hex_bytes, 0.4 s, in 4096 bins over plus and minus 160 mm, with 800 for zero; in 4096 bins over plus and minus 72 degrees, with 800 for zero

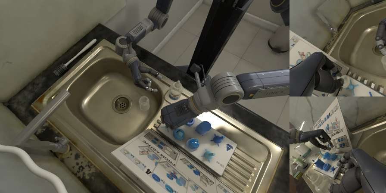R 30 591 326, 91 23 -34, -35 0 -94, 32, tips 15 14 125, 15 79 126, 7 43 74, -10 40 66, -22 39 59. L 66 569 165, -10 99 -2, 95 11 29, 0, tips 15 -36 125, 16 -55 126, 6 -45 65, -10 -42 58, -22 -42 52. Base. Camera 835, -3 91 41, 100 4 0

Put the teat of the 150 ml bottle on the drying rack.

7B077F8798107D97FEAAC8008008008008008008008008008008008008008008007AC81A9057F37F47DDFF1800800800800800800800800800800800800800800800800800800
